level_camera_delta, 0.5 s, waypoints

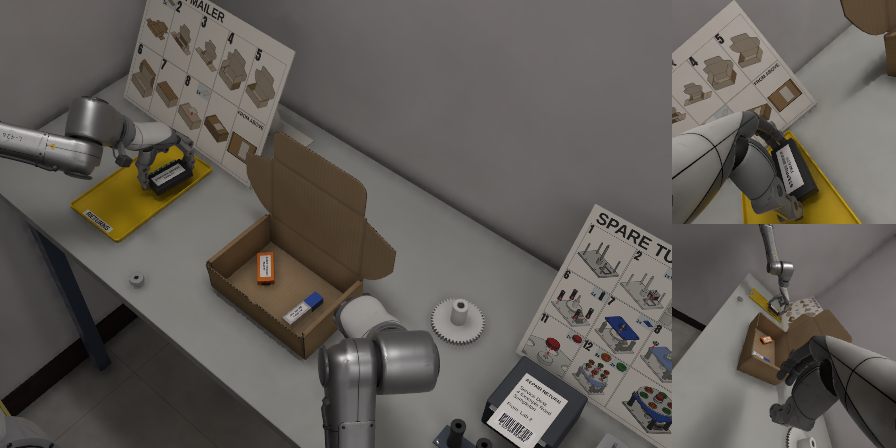R 36 1037 635, 10 96 25, -48 -17 86, 36, tips 14 25 134, 26 76 135, 7 77 135, -11 44 71. L -346 1161 1116, 2 100 2, -75 2 -66, 81, tips 10 -1 134, 26 -98 135, 7 -98 135, -11 -45 62. Base. Camera 1202, 0 76 65, 100 0 0

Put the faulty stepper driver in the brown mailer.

R500500499t500500500i500500500m500500500r500500500 L528432455500499500485t500479500i499510501m500509500r500499498 B500500500
